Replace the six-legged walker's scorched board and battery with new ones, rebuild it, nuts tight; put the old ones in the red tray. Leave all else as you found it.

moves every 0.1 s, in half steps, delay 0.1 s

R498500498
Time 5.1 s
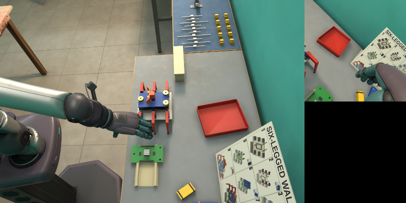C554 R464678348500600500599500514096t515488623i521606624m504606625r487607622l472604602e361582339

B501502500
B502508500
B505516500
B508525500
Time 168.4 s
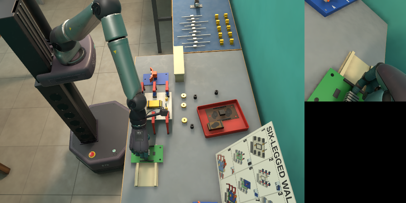C554 R469735354500600500497500400014t515526625i515567626m506543574r490540566l478539560e448620440

Rt500502500i501495500
Rt500504499i501493498m500500499r500500499
Rt501509497i501489496m500500497r500500497l501500498
Rt501513496i501487495
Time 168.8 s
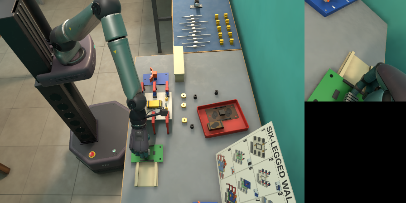C554 R469735354500600500497500400011t515527625i516563626m506543574r490540566l478539560e448620440

Rt501514496m500500497r500500497l501500497
Rm500500497r500500497l501500497
Rm500500497r500500497
Rm500500497r500500497l500500498
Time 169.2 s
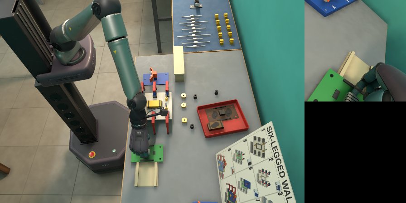C554 R469735354500600500497500400010t515528624i515562625m506544570r490540563l479539557e448620440

Rm500500497r500500497l500500498
R498496500
R498490500m500500497r500501497l500501498
R498480502
R499460506m500500497l500501498e479470507
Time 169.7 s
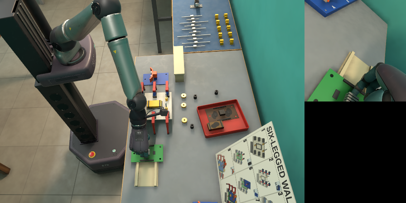C554 R469735354500600500497500400010t515528624i515562625m506544566r491540559l479540553e447620440

R500440516e470456516
R503422538m500501498r499501499l500501499e465442539
R506416564e462436563
R514420589e464440581
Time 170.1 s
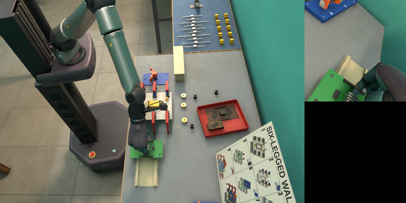C554 R469726357500600500497500400010t515528624i515562625m507544563r490541557l479541552e443613443

R516430605r500502499e464446591
R519440616e464454595
R520450624e464460595
R523462628e464470591
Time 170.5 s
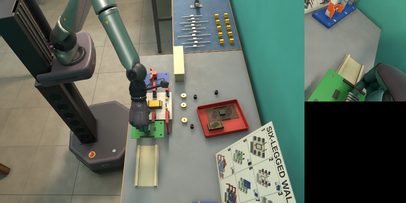C554 R472713374500600499497499400010t515528624i515562625m507545563r490542556l478541551e437603459

R523474630e467478585
R522486624e470486577
R519496615e476492566
R511512587
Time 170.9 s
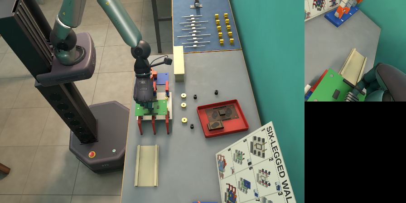C554 R477708397500600499497499400010t515528624i515562625m507545563r490543556l478541551e430598475

R508522558
R502520528
hold
R498502502
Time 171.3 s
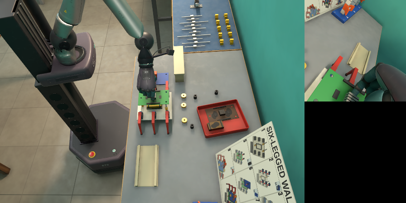C554 R479710409500600499497499400010t515528624i515562625m507545563r490543556l478541551e430599482

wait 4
R500500498
hold
hold
hold
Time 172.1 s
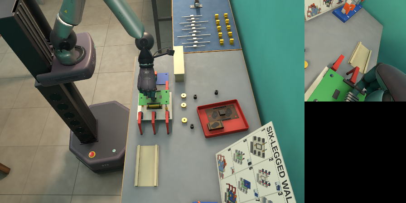C554 R479711409500600500497500400010t515528624i515562625m507545563r490543556l478541551e430599482

R498498498
R496498497500502500500
R491498495500504502500
R492500497
R494502499
R496504499
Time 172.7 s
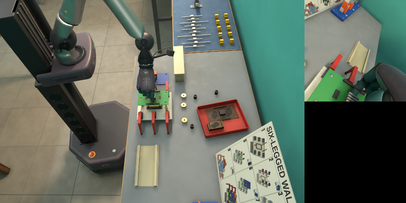C554 R478711409499600500495500400010t515528624i515562625m507545563r490543556l478541551e430599482

R496504499
R496506499
R498506500
R498506500
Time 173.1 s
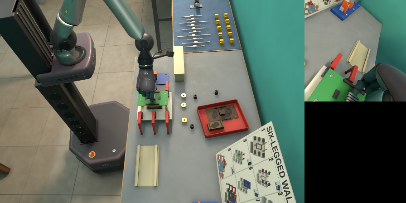C554 R477712409499600500495500400010t515528624i515562625m507545563r490543556l478541551e431599482

R498506500
R498508498
R498508498
R498510498
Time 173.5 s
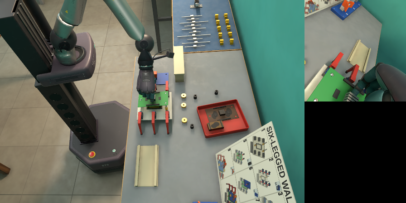C554 R477713409499600500495500400010t515528624i515562625m507545563r490543556l478541551e432600482

R498512500t502513497i502488497
R498512500
R498512498
R498512498
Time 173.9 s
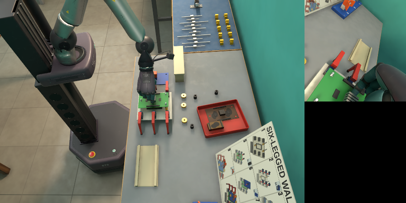C554 R477715409499600500495500400010t515529624i515563626m507545563r490543556l478541551e433601483

R498510498
R498510498
R498510500
R498510500
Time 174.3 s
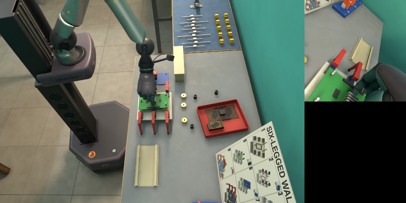C554 R477718409499600500495500400010t515529624i516563626m507545563r490543556l478541551e435603483

R498510500
R498510498
R498510498
hold
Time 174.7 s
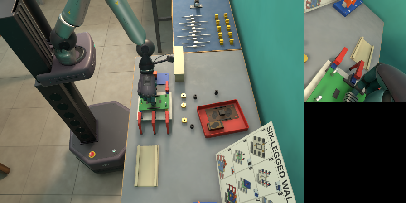C554 R477720409499600500495500400010t515529624i516563626m507545563r490543556l478541551e436604483

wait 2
Rt501510497i501491497
Rt500503499i500497499
Rt500499500i500501500
Rt500497500i500503500
R496500501t500495500i500505500
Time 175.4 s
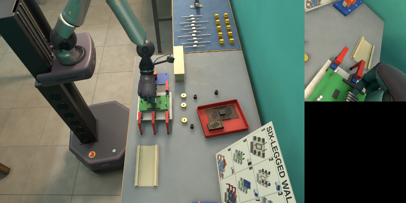C554 R477720409499600500495500400012t515527624i515564626m507545563r490543556l478541551e437604483

Rt500495500i500506500m500499505r500498504l500499502
Rt500499500i500504500m500499506r500499504l500498505
Ri500501500m500500506r500498507l500499504
R500496498m500500506
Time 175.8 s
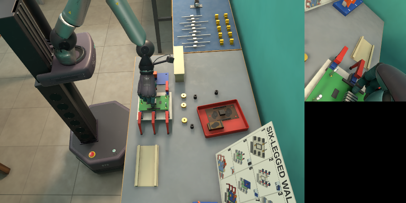C554 R477720409499600500495500400019t515523624i515570626m507544567r490541559l478540553e437604483

R500480498m500500505r500500504l501500502
R506462499m500499504r500500502
R529452508m500500502r500500502l500500502
R561454518r500500502l500500502
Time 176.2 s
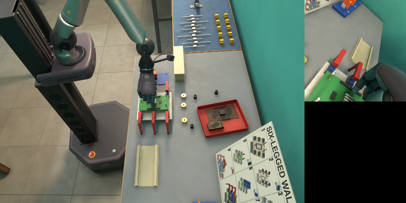C554 R478716409499600500495500400017t515524624i515569626m507543573r490541564l479540557e435603483

R592470528r500500502
R613486534
R620500539500498500500e548542500
R622508538500498498500l500499501e554550499
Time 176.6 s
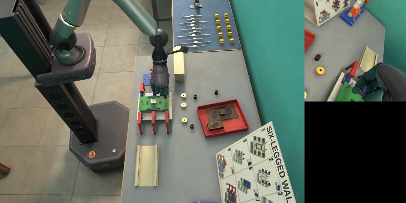C554 R495711414499600500495499400017t515524624i515569626m507543574r490541566l478540559e437604483

R620516537e558560496
R622524535e564570494
R622530535
R619534533
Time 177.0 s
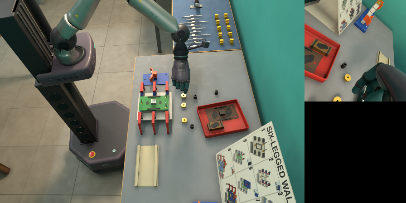C554 R517715420499600499496499400017t515524624i515569626m507543574r490540566l478539560e447614483

R620540535
R617544531
R613548528
R602550523
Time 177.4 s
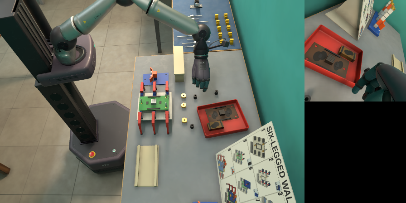C554 R536721426499600499496499400017t515524624i515569626m507543574r490540566l478539560e458631480

R577550518
R552546515
R527528509
hold
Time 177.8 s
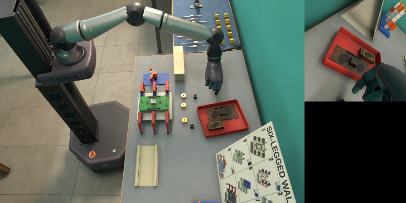C554 R552731429499600499496499400017t515524624i515569626m507543574r490540566l478539560e466652474

R502502500
R498500500500498498500
hold
hold
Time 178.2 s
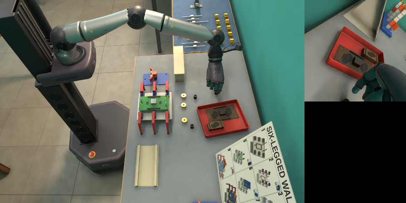C554 R553732430500600499497499400017t515524624i515569626m507543574r490540566l478539560e467655473

hold
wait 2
R500510498
R500524500502500500500
R498534500
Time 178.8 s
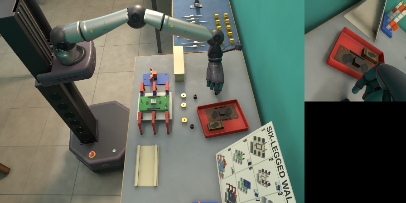C554 R553732430500600499497499400017t515524624i515569626m507543574r490540566l478539560e467655473

R498532500
R498522500
hold
hold
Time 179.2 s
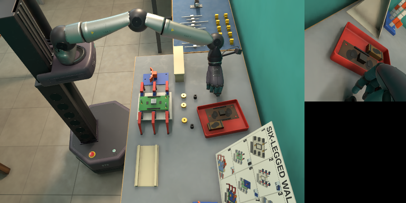C554 R553738430500600500497500400017t515524624i515569626m507543574r490540566l478539560e467659472

hold
Rt500505500i500494500
hold
Ri500493499
Rt499504500i500493499
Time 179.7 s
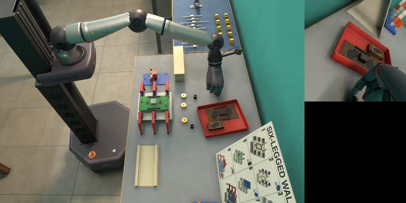C554 R553738430500600500497500400012t516528624i515565626m507543574r490540566l478539560e467659472

Rt499504500i500494500
hold
Rt501500500i500499500
Rt501504499i501496498r500500499l501500499
